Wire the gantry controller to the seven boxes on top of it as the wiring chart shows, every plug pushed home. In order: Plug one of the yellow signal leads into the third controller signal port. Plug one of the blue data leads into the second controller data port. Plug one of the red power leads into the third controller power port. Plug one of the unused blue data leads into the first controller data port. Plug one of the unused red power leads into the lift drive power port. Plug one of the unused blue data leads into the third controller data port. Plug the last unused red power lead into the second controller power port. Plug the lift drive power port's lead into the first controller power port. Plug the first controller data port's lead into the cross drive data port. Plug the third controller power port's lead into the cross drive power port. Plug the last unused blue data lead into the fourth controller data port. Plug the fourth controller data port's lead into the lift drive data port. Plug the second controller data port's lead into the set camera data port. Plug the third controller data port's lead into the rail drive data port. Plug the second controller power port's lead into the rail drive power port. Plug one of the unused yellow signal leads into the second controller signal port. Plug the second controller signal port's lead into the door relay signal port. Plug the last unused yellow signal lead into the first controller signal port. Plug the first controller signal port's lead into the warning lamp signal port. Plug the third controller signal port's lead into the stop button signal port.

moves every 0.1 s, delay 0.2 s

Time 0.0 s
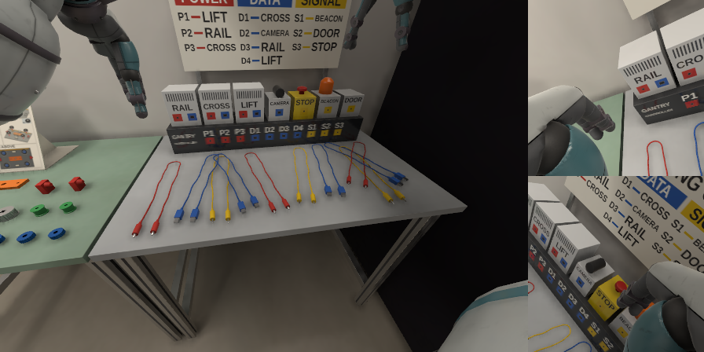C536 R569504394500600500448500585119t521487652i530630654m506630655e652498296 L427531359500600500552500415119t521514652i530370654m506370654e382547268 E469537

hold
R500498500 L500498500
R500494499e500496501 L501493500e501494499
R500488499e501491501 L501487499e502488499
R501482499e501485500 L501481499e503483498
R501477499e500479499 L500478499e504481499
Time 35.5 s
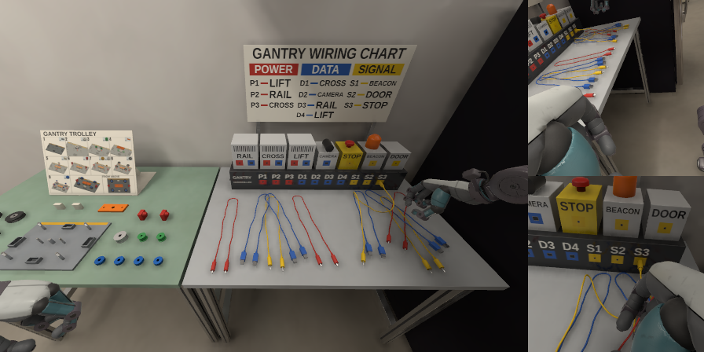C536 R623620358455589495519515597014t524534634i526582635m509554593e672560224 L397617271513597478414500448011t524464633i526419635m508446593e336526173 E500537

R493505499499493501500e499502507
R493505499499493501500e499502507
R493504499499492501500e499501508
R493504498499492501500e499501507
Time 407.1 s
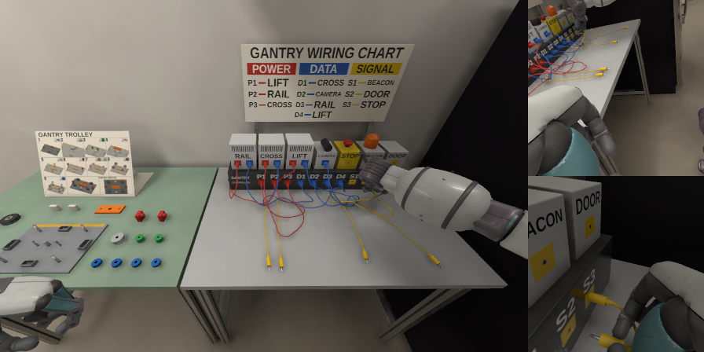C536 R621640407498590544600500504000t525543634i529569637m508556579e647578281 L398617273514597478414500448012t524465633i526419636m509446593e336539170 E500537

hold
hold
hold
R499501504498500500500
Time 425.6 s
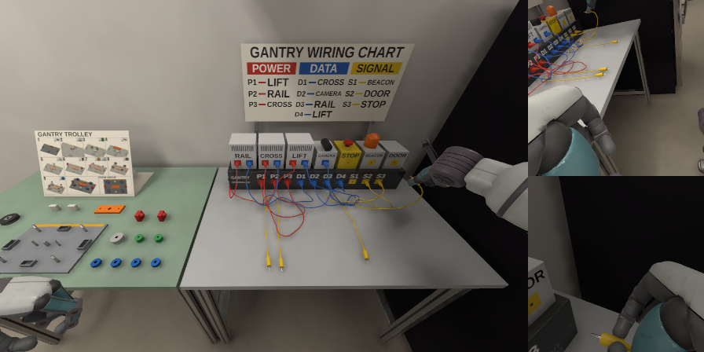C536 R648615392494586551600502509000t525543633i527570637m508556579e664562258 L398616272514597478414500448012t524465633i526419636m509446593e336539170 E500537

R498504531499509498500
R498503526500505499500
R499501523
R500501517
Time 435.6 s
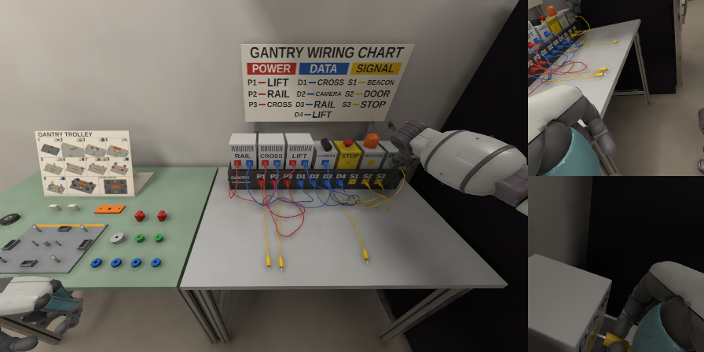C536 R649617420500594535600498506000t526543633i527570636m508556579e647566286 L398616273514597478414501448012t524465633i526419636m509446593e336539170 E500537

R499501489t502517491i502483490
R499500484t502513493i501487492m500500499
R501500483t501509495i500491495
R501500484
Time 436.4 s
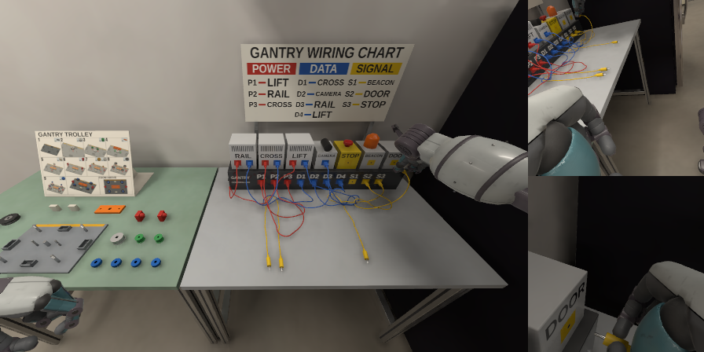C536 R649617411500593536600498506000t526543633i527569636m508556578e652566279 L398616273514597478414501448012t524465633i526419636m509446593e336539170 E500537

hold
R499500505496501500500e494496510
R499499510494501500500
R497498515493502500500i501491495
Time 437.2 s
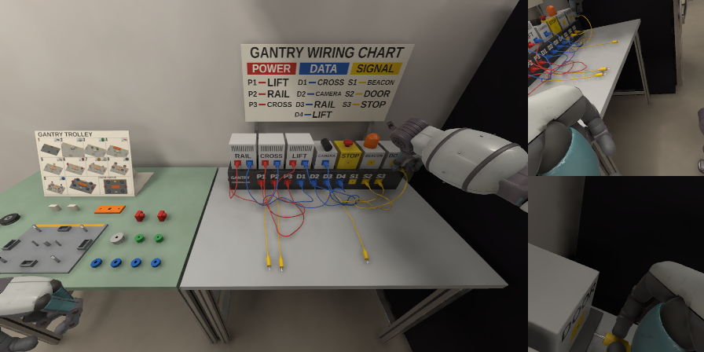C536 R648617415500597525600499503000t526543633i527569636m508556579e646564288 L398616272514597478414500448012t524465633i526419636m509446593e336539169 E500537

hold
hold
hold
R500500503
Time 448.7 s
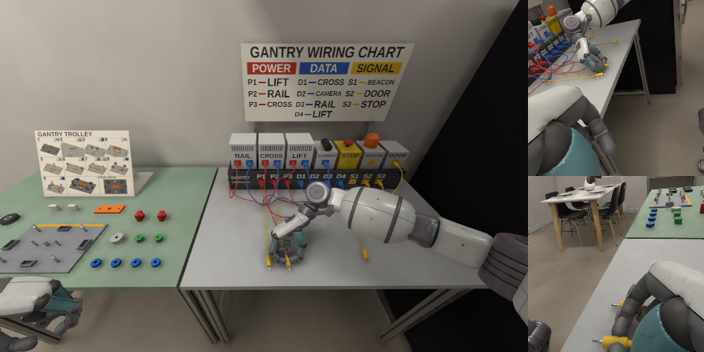C536 R519650328501580440400500498000t525542633i528569635m509554581e630592294 L398616272514597478414501448012t524465633i526419636m509446593e336539170 E500537

R500492487500502500500
R501492477500503500500m500502499
R503487469500504500500e521491482
R507482464500505500500e528487476
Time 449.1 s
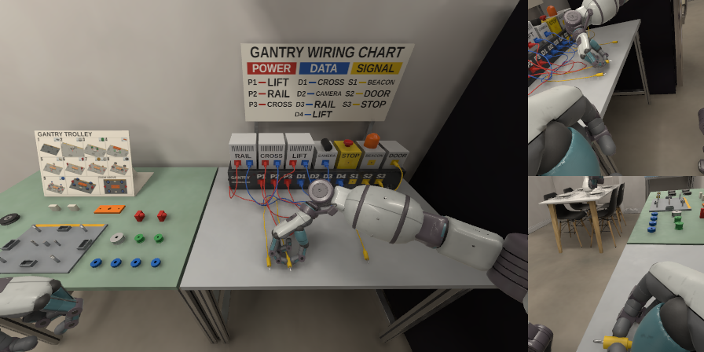C536 R519645323500580440400500501000t525542633i528569635m509555578e634590291 L398616272514597478414501448012t524465633i526419636m509446593e336539169 E500537

R511478463500506501500t500510495i501491495e531485471
R518476464500508501500t501512494i502489494e534482465
R525473468500509501500t501513493i502488492e536476461
R531471473501509500500t502515492i503486491
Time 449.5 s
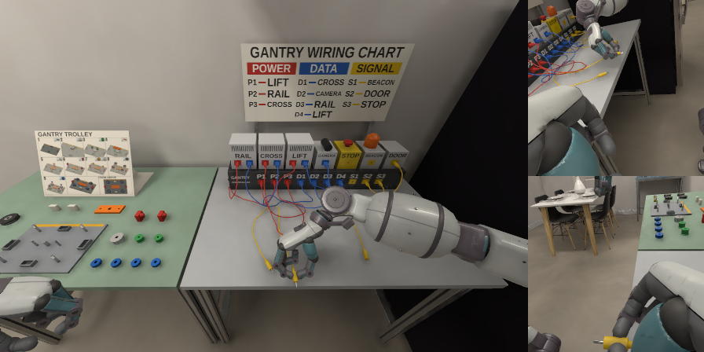C536 R523637308495581441400500510000t525542633i527569635m509556578e646584279 L398616272514597478414501448012t524465633i526419636m509446593e336539170 E500537

R536468478501509500500t502517491i504484490
R540467484501510500500t502518491
R543468488500510500500
R546468493500510500500
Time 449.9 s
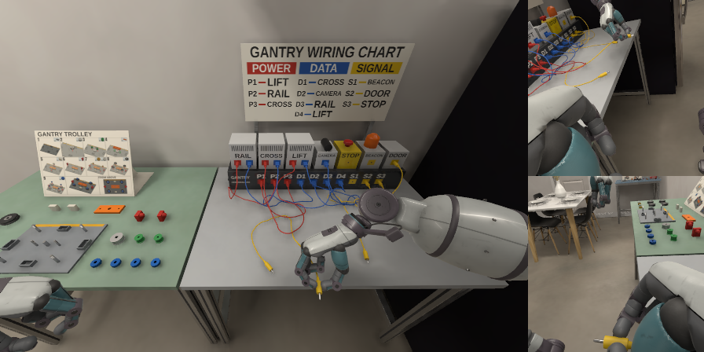C536 R538624298487582445403500524000t525542633i527569635m509556578e662570259 L398616272514597478414501448012t524465633i526419636m509446593e336539169 E500537

R548468497500511500500
R549470500500512499500
R550472503500513499500
R552473508501514499500
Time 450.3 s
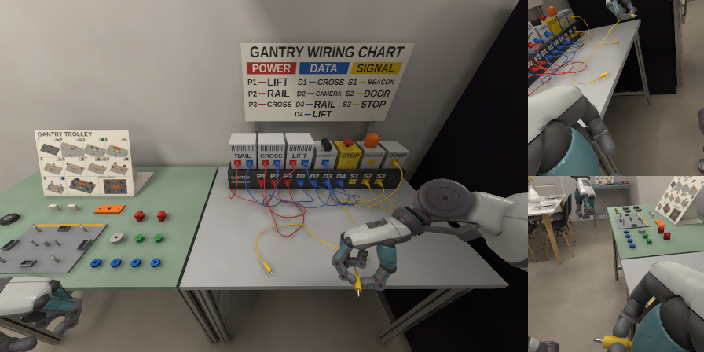C536 R557610297478583449408500539000t525542633i527569635m509556578e671554236 L398616272514597478414501448012t524465633i526419636m509446593e336539169 E500537

R554472513501516499500
R552473521501518499500
R548475528501521499500
R541481534501525499500e499487474
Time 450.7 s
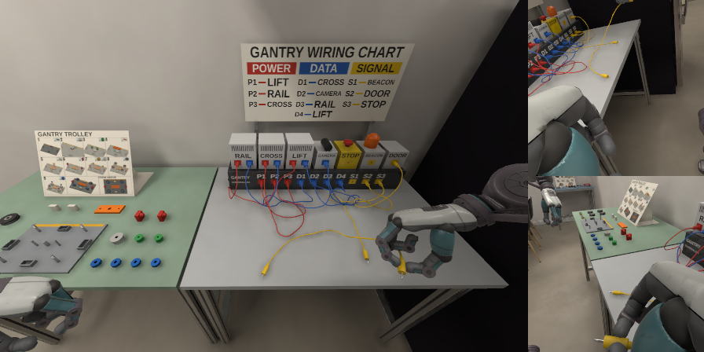C536 R579599303468584457420500560000t525542633i527569635m509556578e674540216 L398616272514597478414501448012t524465633i526419636m509446593e336539170 E500537

R536488537501528499500
R530495537501529498500
R524500533500527498500
R513501521501517499500
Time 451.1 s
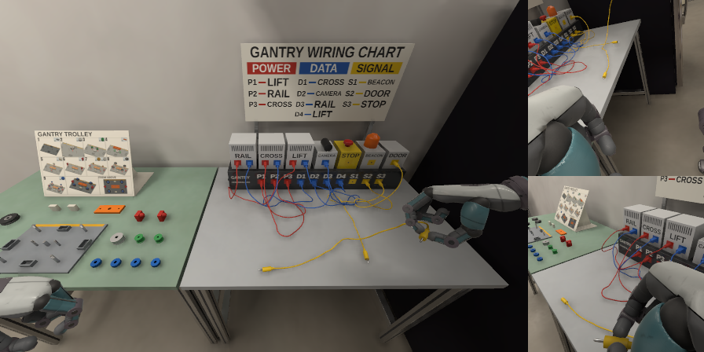C536 R594593318455585473448500586000t525542633i527569635m509556578e673535207 L398616272514597478414501448012t524465633i526419636m509446593e336539170 E500537

R504501508
hold
Rt500514493i503486492
Rt499510495i502490494m500500498
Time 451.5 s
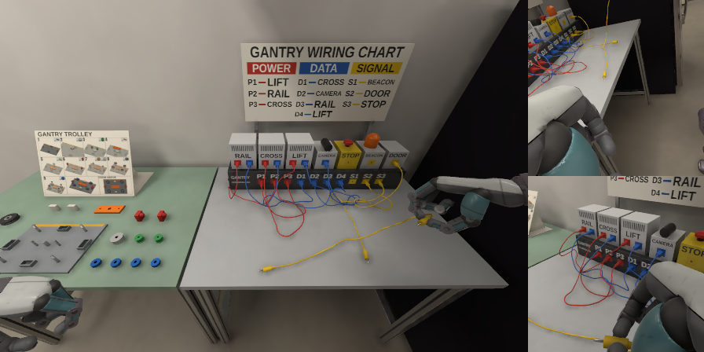C536 R597593324452586480462500592000t525542633i527569635m509556578e673534205 L398616272514597478414500448012t524465633i526419636m509446593e336539169 E500537

R500500500500501500500t499507496i502492495m500500499
R503503507500507500500
R509507520500518499500m500500501
R512511529500525499500t500509496i501491495
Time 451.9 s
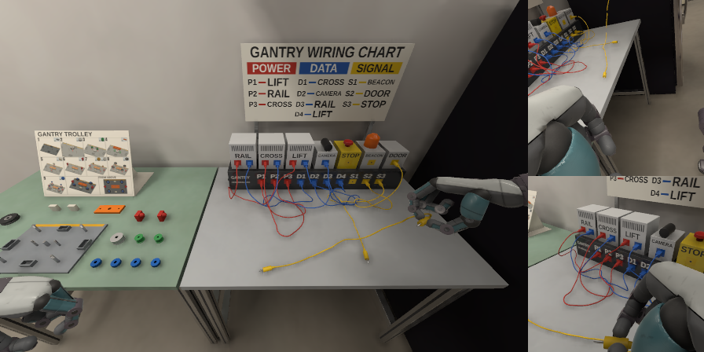C536 R598593325452586482465500594001t524542633i528569635m509556577e673534205 L398616272514597478414500448012t524465633i526419636m509446593e336539170 E500537

R510512530501527499500t500511495i501490494
R506513529501527499500t500513494i502488493
R504512527501525498500t501515493i503486492
R503513526501524498500t501517491i503484490
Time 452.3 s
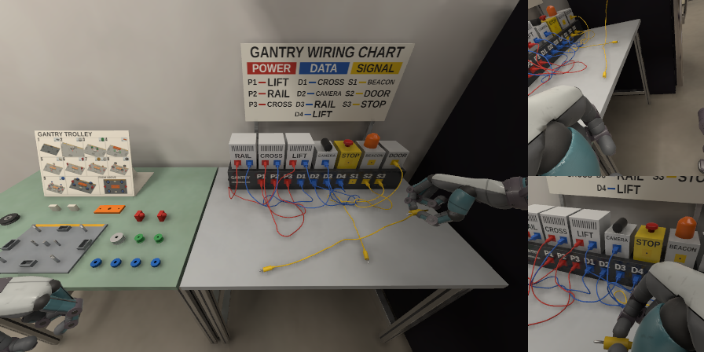C536 R602598338449586500502501600000t524542633i527569635m509556578e673533207 L398616272514597478414500448012t524465633i526419636m509446593e336539170 E500537

R503514525501525498500t502518491i504483489
R503515526501526499500
R503517529500527499500
R502521531500528498500
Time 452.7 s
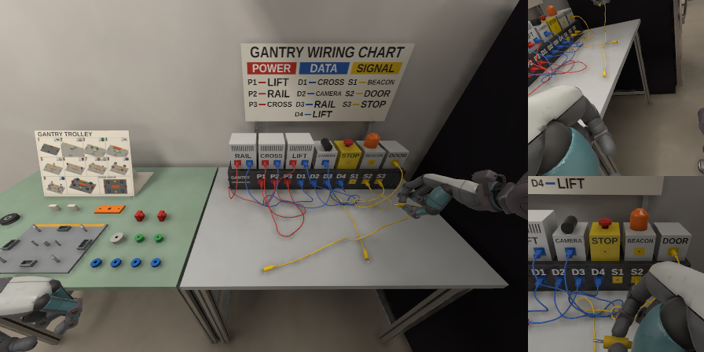C536 R603603348453587515532501595000t524542633i528569635m509556578e673536212 L398616272514597478414500448012t524465633i526419636m509446593e336539170 E500537

R501523533500530498500
R500524534500531498500e493541551
R500526535500531498500
R499528536500530497500
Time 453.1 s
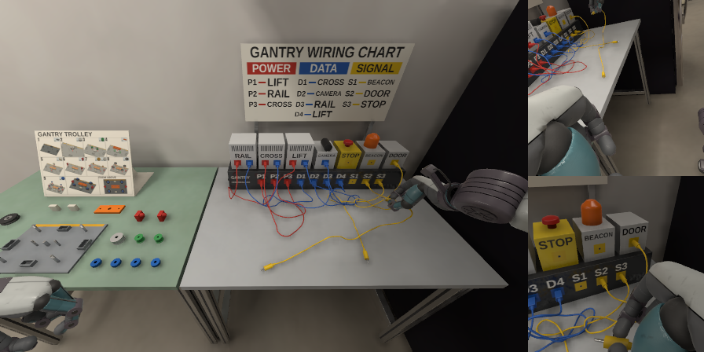C536 R605614363464587533571502571000t524542633i527569635m509556578e672553232 L398616272514597478414500448012t524465633i526419636m509446593e336539170 E500537

R498531536499530498500
R499530537499530498500
R499530538499529498500
R498529538499526498500e462537557
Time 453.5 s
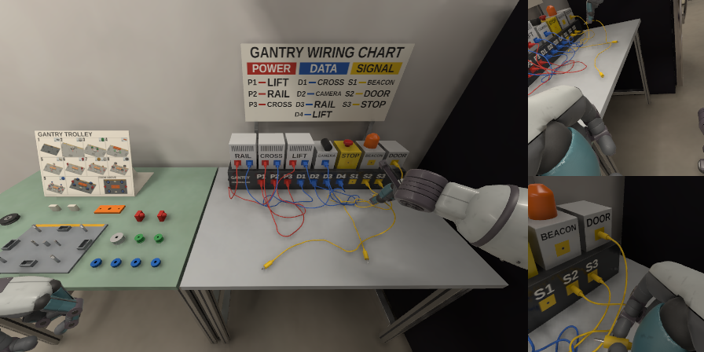C536 R605624377479588543592502540000t524542633i527569635m509556578e666567250 L398616272514597478414500448012t524465633i526419636m509446593e336539170 E500537

R497526536499522498500e464529549
R498522533500516498500e468522540
R499519530500512499500
R499513528500508499500
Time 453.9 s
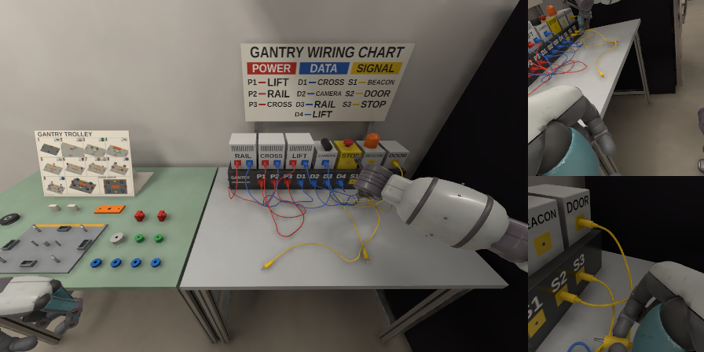C536 R606635392496589546600501507000t524542633i527569635m509556578e651582272 L398616272514597478414500448012t524465633i526419636m509446593e336539169 E500537

R498509526500505499500
R498506523
R499502519
R500500513
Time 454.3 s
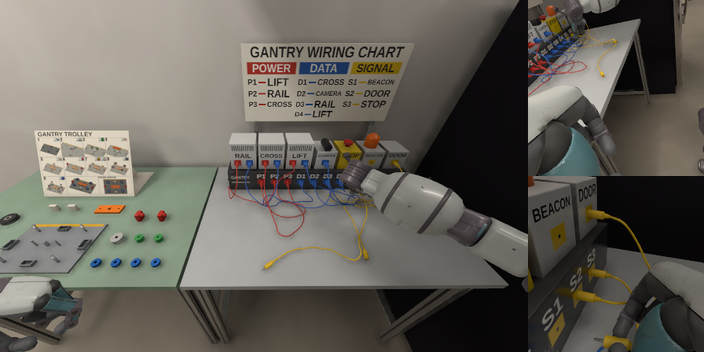C536 R605641404501589546600500497000t524542633i527569635m509556578e639589285 L398616272514597478414500448012t524465633i526419636m509446593e336539169 E500537

R500500507t501516492i504484490
Rt500512494i503487492m500500499
R500500501t500508497i502491495
Rt500507497i502492495
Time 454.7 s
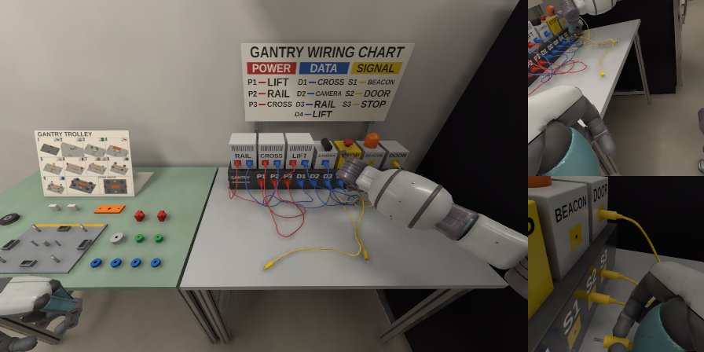C536 R605641408501589546600500497000t524542633i527569635m509556578e637590287 L398616272514597478414500448012t524465633i526419636m509446593e336539170 E500537

hold
Rm500500501
R500500500501502500500e500497501
R500500502503504500500
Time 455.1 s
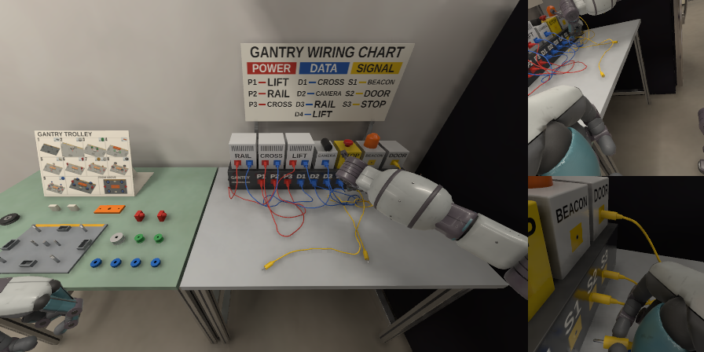C536 R605641408501589546600500497000t524542633i528569635m509556577e637590287 L398616272514597478414500448012t524465633i526419636m509446593e336539170 E500537

R500500504504505500500
R500502504505505500500
R501500504504504500500
hold
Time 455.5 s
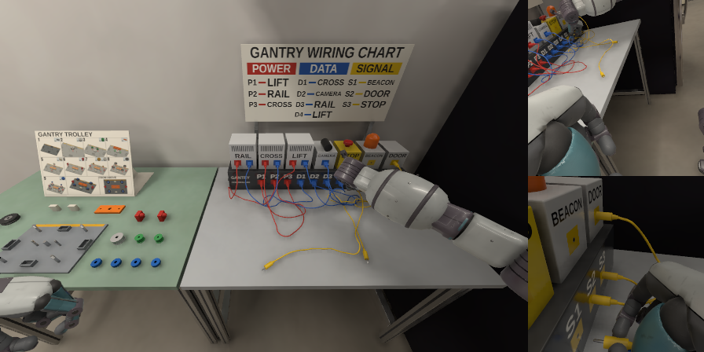C536 R605641410504586551600500491000t524542633i528569635m509556578e636590288 L398616272514597478414500448012t524465633i526419636m509446593e336539170 E500537

R500500501501501500500
hold
hold
R500499500
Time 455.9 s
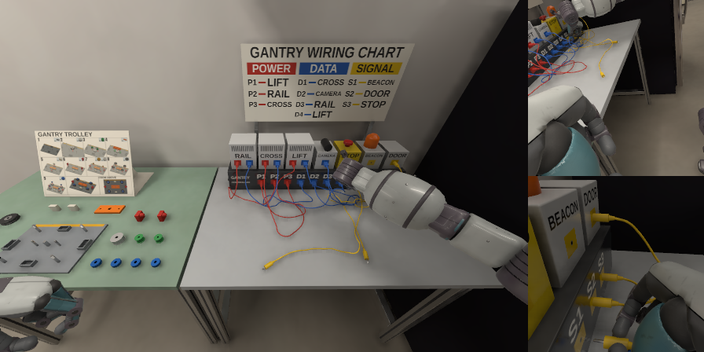C536 R605641411505585552599501489000t524542633i528569635m509556578e635591289 L398616273514597478414500448012t524465633i526419636m509446593e336539170 E500537

R500499501
R499498504499499500500
R498498507
R498499508
R499501507500499500500
